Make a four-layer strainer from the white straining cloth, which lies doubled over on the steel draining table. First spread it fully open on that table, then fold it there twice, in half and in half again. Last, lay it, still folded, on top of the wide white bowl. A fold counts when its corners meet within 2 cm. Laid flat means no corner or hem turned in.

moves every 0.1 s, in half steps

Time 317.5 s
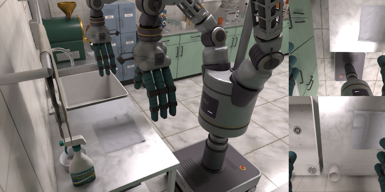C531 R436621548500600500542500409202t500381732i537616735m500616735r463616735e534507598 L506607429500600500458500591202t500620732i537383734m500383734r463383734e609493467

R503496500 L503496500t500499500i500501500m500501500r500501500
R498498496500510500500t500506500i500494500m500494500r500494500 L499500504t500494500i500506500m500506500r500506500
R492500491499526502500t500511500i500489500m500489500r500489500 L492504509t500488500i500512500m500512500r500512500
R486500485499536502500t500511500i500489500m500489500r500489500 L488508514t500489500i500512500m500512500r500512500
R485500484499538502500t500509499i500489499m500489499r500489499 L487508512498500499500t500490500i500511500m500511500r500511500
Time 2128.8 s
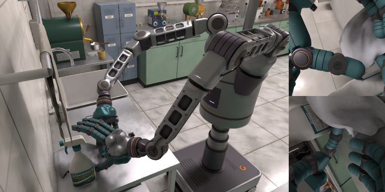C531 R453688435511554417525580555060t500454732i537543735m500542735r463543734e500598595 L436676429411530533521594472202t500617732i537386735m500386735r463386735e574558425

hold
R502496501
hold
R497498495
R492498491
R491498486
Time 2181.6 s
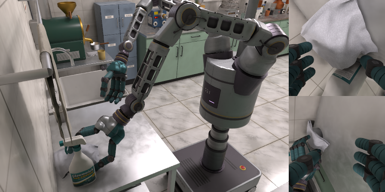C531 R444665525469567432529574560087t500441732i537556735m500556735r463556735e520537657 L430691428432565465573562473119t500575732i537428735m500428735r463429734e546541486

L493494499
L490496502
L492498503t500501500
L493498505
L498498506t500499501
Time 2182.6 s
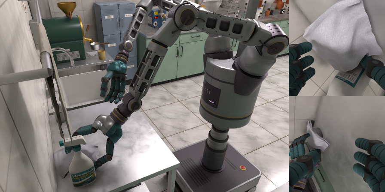C531 R444665525469567432529574560087t500441732i537556735m500556735r463556735e520537657 L428691429433565465574562473118t500575732i537428735m500428735r463429734e545542489

L500502500
hold
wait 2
L504502498
L507502495
L508502494
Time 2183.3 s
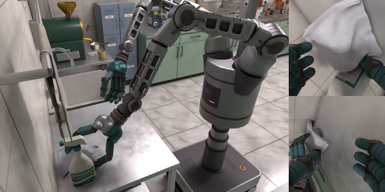C531 R444665525469567432529574560087t500441732i537556735m500556735r463556735e520537657 L428691429433565465574562473117t500573732i537428735m500428735r463429734e545543489

L508500494
L511500494t500503501
L511500494t500504501
L512500495
L511500496t500506500
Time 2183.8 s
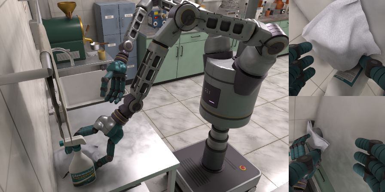C531 R444665525469567432529574560087t500441732i537556735m500556735r463556735e520537657 L429691429432565465573563473116t500572732i537428735m500428735r463429734e545542487

L513500498
L511500499t500506500
L511500499t500507500
hold
Lt500507499
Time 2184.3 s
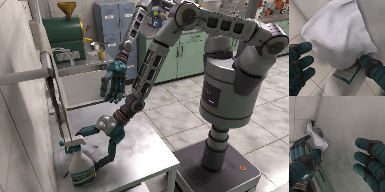C531 R444665525469567432529574560087t500441732i537556735m500556735r463556735e520537657 L431691428432564465573563473117t500573732i537428735m500428735r463429734e546541487

L504502498t500507499
hold
L503498500
L501494498t500507500
L497492497
L493492499
L490494502t500503500
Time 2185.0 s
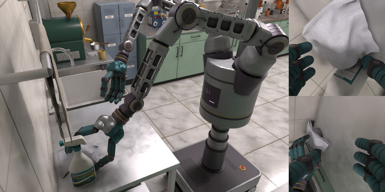C531 R444665525469567432529574560087t500441732i537556735m500556735r463556735e520537657 L429690429432565465574562474122t500579732i537428735m500428735r463429734e546541487

L490498505t500501500
L492498506t500499500
L495498506
L499498504t500498500
L500498503t500498500
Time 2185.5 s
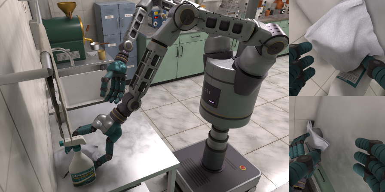C531 R444665525469567432529574560087t500441732i537556735m500556735r463556735e520537657 L427690430433565465574562473122t500578732i537428735m500428735r463429734e545542489

L502500501t500497500
L503502500
L503502500t500498500
L503502500t500499500
hold
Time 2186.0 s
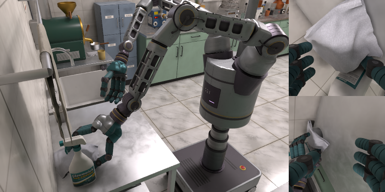C531 R444665525469567432529574560087t500441732i537556735m500556735r463556735e520537657 L427691430432565465574562473117t500574731i537428735m500428735r463429734e545543489

L503502500
Lt500500501
Lt500501501
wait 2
L501500498t500503500
L504500495
L507500495t500504500
L508500494
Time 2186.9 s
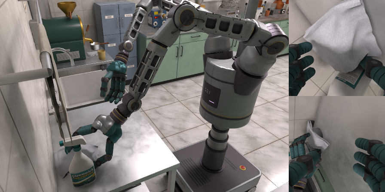C531 R444665525469567432529574560087t500441732i537556735m500556735r463556735e520537657 L427691430432565465574562473116t500572732i537428735m500428735r463429734e545543489

L510500495
L511500494t500505500
L512500495
L513500498t500506500
L513500498
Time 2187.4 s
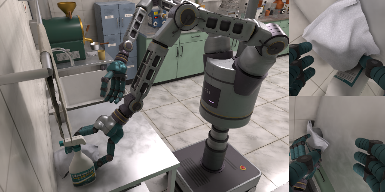C531 R444665525469567432529574560087t500441732i537556735m500556735r463556735e520537657 L429691429432564465573563473116t500573732i537428735m500428735r463429734e545542488

L514500499t500507500
hold
hold
hold
L504498498t500507499
L505496497
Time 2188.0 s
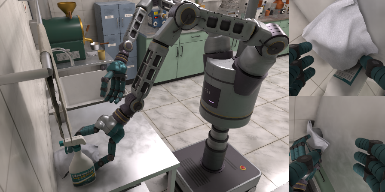C531 R444665525469567432529574560087t500441732i537556735m500556735r463556735e520537657 L430691429432565465573563473118t500575732i537428735m500428735r463429734e546541488

L505492497
L507492495
L509490492
L514490491t500501500
L518488492t500497501
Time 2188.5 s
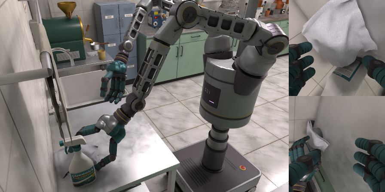C531 R444665525469567432529574560087t500441732i537556735m500556735r463556735e520537657 L432689428432565465573563474123t500579731i537428735m500428735r463429734e546539486

L523490491t500495501
L530488496
L537492500
L539494504
L537494503
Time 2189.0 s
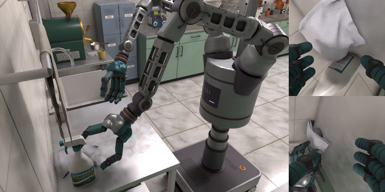C531 R444665525469567432529574560087t500441732i537556735m500556735r463556735e520537657 L440688428432564465573563473119t500575732i537428735m500428735r463429734e548534484

L523496501
L510498501
hold
L501496498
hold
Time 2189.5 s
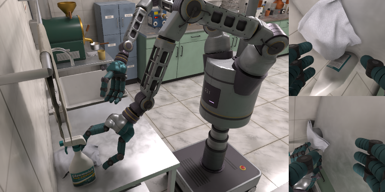C531 R444665525469567432529574560087t500441732i537556735m500556735r463556735e520537657 L442688428432564465573563474119t500575732i537428735m500428735r463429734e549533484

hold
L489498498
L471502496
L463504497
L464504498
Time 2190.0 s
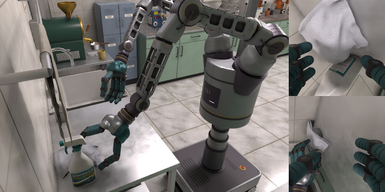C531 R444665525469567432529574560087t500441732i537556735m500556735r463556735e520537657 L436689428432565465573562474119t500575732i537428735m500428735r463429734e548536485

L467500501
L472502505
L475500507
L482500508
L488498508
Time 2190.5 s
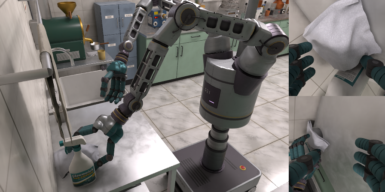C531 R444665525469567432529574560087t500441732i537556735m500556735r463556735e520536657 L428690429432565465574562474119t500575732i537428735m500428735r463429734e545541488

L493496508
L499496507
L500496506
L502496504
L500496503
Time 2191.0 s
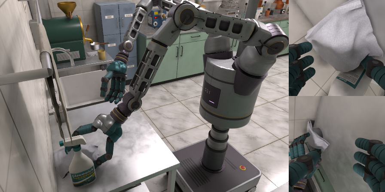C531 R444665525469567432529574560087t500441732i537556735m500556735r463556735e520537657 L427690431432565465573563474119t500575732i537428735m500428735r463429734e545542490

L502498501
L502500501
L503502500
L503502500
hold
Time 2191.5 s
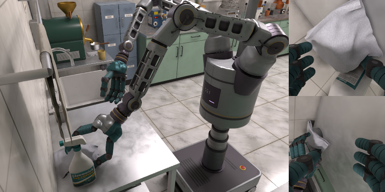C531 R444665525469567432529574560087t500441732i537556735m500556735r463556735e520537657 L427691431432565465573562473117t500574732i537428735m500428735r463429734e545543490

L501502498
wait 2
Lt500502500
hold
Lt500503500
L504500498
L507500495
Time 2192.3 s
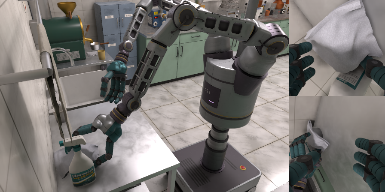C531 R444665525469567432529574560087t500441732i537556735m500556735r463556735e520537657 L427691431433565465574562473117t500573732i537428735m500428735r463429734e545543491

L508500494
L508500494t500504500
L508500494
L511500494
L512502495t500505499
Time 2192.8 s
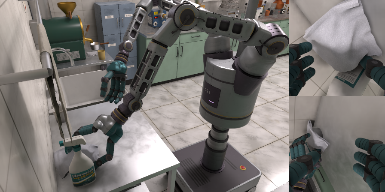C531 R444665525469567432529574560087t500441732i537556735m500556735r463556735e520537657 L428691430432565465573563473117t500573732i537428735m500428735r463429734e545542489

L512502495
L513502498
L513500498t500506500
hold
hold
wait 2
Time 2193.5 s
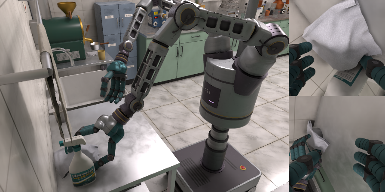C531 R444665525469567432529574560087t500441732i537556735m500556735r463556735e520537657 L430691430432564465573563473118t500574731i537428735m500428735r463429734e545541488

L510502498
L513502498t500506501
L514502499
L514502499
L514502499
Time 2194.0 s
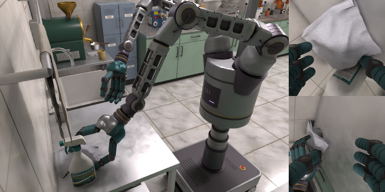C531 R444665525469567432529574560087t500441732i537556735m500556735r463556735e520537657 L431691430432564465573563473118t500574732i537428735m500428735r463429734e546540488

L516502500
L516504500
L514504502
L513504501t500506500
L514504502
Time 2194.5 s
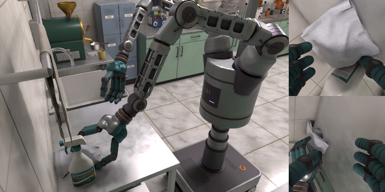C531 R444665525469567432529574560087t500441732i537556735m500556735r463556735e520537657 L433691430432564465573563473118t500574732i537428735m500428735r463429734e546539488

hold
hold
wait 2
Lt500507499
R504498495t500504500i500496500m500496500r500496500 L507504498502500501500t500509499i500498500m500499500r500498500
R510504485500498500500t500510500i500490500m500490500r500490500 L508502499503504503500
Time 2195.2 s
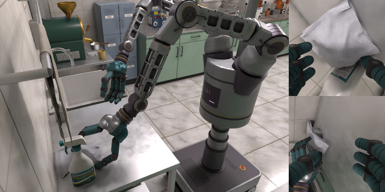C531 R444665525469567432529575560084t500443732i537555735m500555735r463555735e520537656 L434691430432564465573563473119t500575732i537427735m500428735r463428735e546539488

R515508476500496500500t500512500i500488500m500488500r500488500 L510500501505506507500t500511499i500497500m500497500r500496500
R518510470500496500500t500513500i500488500m500488500r500487500 L510498501506508508500
R518510470500496500500t500513500i500488500m500488500r500487500 L509498502506510508500t500512500i500497500m500496500r500496500
R518512470501496498500t500513500i500488500m500488500r500487500 L510498501505510507500t500511500i500497500
R516510472501494498500t500513500i500488500m500488500r500487500 L509498502506508508500t500513500i500496500m500496500r500497500
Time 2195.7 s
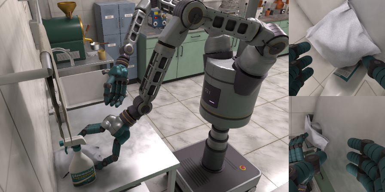C531 R448669517473567431527574561046t500461732i537536735m500536735r463535735e517539652 L435689431426561472567567469128t500580732i537424735m500424735r463423735e549537477

R516508472500494500500t500502499i500499499m500499499r500498499 L510500501506508508500e517512435
R515510473500494500500t500505498i500497499m500497499r500497499 L510500501506510508500t500512499i500496500m500496500r500497500
R516510472501494498500t500504500i500496500m500496500r500497500 L510500501506510508500t500512499r500497500
R516510472501494498500t500504500i500496500m500496500 L510500501508508509500t500512499i500497500m500497500r500496500
R514508472500494500500t500503500i500496500m500496500 L510500501508508509500t500512499i500498500m500497500
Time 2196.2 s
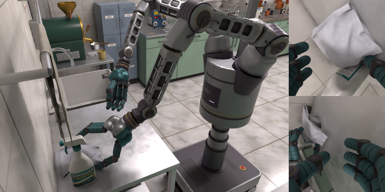C531 R452672510477567430524574563034t500468732i537530734m500530734r463529735e513543648 L436687432421557479561572467138t500585732i537419735m500419735r463419735e553537465

R515510473500494500500i500499500m500499500 L510500501506510508500t500512499i500497500m500497500r500497500
R515510473500494497500t500500501i500500501m500500501 L509500502506510508500t500512499i500497500m500497500r500497500
R515508473500494497500t500501500i500501500m500501500r500499499 L510500501508508509500t500512499i500496500m500497500r500497500
R514508472500492500500t500503499i500498499m500498499r500498499e486536488 L510500501508508509500t500512499m500497500r500497500
R515508471500492500500t500501500i500498500m500499500r500501500e486538488 L510502501508510509500t500512499i500497500m500497500r500497500
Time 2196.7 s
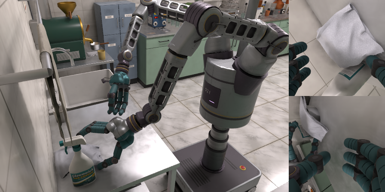C531 R455676503483568428520574565031t500470731i537529734m500529734r463527734e511549646 L437685432416553487554577465147t500590732i537415735m500415735r463415735e557538455

R514508472500494500500m500499500r500501500 L510502501508510509500t500512499i500497500m500497500r500497500
R514508472500494500500 L509502502508510509500t500512498i500496500m500496500r500496500
R514510472500492500500m500499500 L509502502508508509500t500512498
R512508474501492498500 L509502502508508509500t500512498i500497500m500496500r500496500
R514508475500492497500 L510502504508508509500t500512498i500497500
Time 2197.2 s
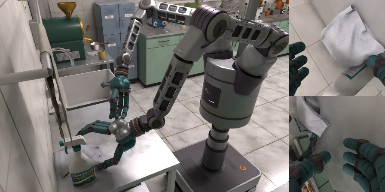C531 R459679496489568428517573566030t500470732i537528735m500528734r463528734e508555642 L438684432413548495547581464156t500595732i537411735m500410735r463410735e562540446

R514506472498492499500t500504500i500496500m500497500r500497500 L511502502511508509500t500512498i500496500m500497500r500496500
R512508474500492500500t500505500i500495500m500496500r500496500 L510500501511510509500t500512498m500497500
R511508472500492500500i500494500m500495500 L510500501509510508500t500513498i500496500m500496500r500496500
R506508471501492498500t500505500i500494500m500495500r500496500 L510502501509508508500
R506508471501490498500t500505500m500495500r500496500e490544484 L510502501509508511500t500512498i500497500m500496500r500496500
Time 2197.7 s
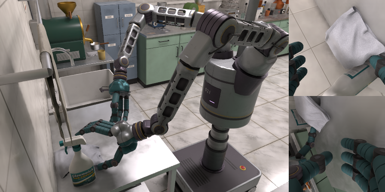C531 R461682489496568427512573567019t500475732i537521735m500522734r463523734e506562639 L439682432410544503540585464166t500600732i537406735m500406735r463406735e566543439

R505506470500490500500r500496500 L510502501509508511500
R502510470500490500500t500501500m500499500r500501500 L510502501509508508500t500512498i500497500m500497500r500497500
R499508467498490499500t500503499i500498499m500499500r500499500 L509502502509508508500
R501508469500490497500t500501500i500499500r500498500 L510502501511508509500t500512497i500496499m500497499r500497499
R499506467501490498500t500502500r500499500 L510502501511508509500
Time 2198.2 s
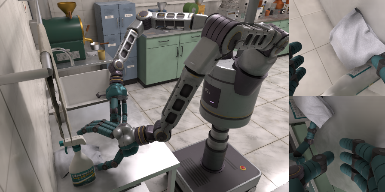C531 R461685481504568427507572569013t500479731i537519734m500520734r463520734e503573633 L441680432408538511532588466174t500604731i537402735m500402735r463402735e570546432

R496506468500490500500t500499500i500501500r500498500 L510502501511508509500t500513497i500496499m500496499r500496499
R496508468500490500500 L510502501509508508500i500497500m500497500r500497500
R496508468500490500500 L509500502509508508500t500511498m500497500
R496506468500490500500 L510502501509508508500i500497500m500497500r500497500
R496506468500490500500 L510502501511508509500
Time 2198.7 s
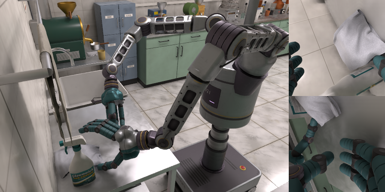C531 R460688472513569429500572569013t500478731i537520734m500519734r463519734e501582624 L442679432407532519525591468183t500608731i537397734m500397734r463397734e573550428

R496504468500490500500e494538455 L511502499511508509500i500497500m500497500r500497500
R496506468501492498500e497536455 L510500498509506508500t500508499
R496508470500492500500 L510500498509508508500i500497500m500497500r500497500
R498504469500492500500 L508498499509508508500
R501506472502492501500 L511500496509508508500t500506499i500497500m500497500r500497500
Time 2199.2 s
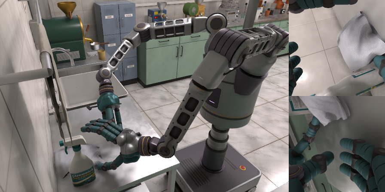C531 R459690464521569430495572569013t500478731i537520734m500519734r463519734e500589613 L444678431407526527518594472189t500610732i537393734m500393734r463393734e575555424

R501502469502492501500 L510498498509508508500
R499504470502494501500 L510498495508506507500t500506499i500497500m500497500r500497500
R499504470500494500500 L508498497508506507500
R500504473502492501500 L510496498508508507500t500505500i500497501m500497501r500497501
R500502473502492501500 L510496498508508507500
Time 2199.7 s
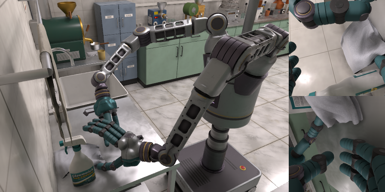C531 R459692456527569433489571570013t500478731i537520734m500519734r463519734e499593601 L445677430408519534511597477197t500613732i537388734m500388734r463388734e577561422

R499502470502494501500 L510496495508506507500i500497500m500497500r500497500
R501504472500494500500 L508496497506506505500t500503500m500499500
R500502473502494501500 L507496498505504504500i500499500r500499500
R498504475502494501500
R501502472502494501500 L503498503
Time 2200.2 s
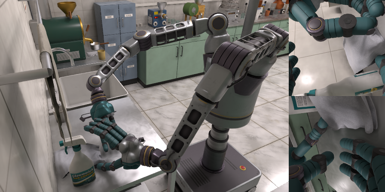C531 R458694449531570436485571569013t500478731i537520734m500519734r463519734e500596587 L446676429409515538508598480200t500614733i537386735m500386735r463386734e578565420

R500502476502496501500
R502498486 Lt500503499
hold
R502496504499500502500 Lt500504498
Lt500505498
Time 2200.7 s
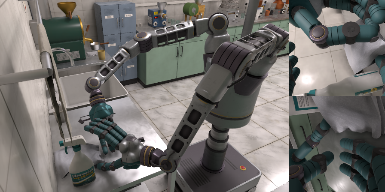C531 R458694446532570436484570569013t500478731i537520734m500519734r463519734e501597581 L447676429409515538508598480200t500614733i537386735m500386735r463386735e578565420

hold
Lt500505498
hold
Lt500506498
Re504514490
Lt500506498
R502496504
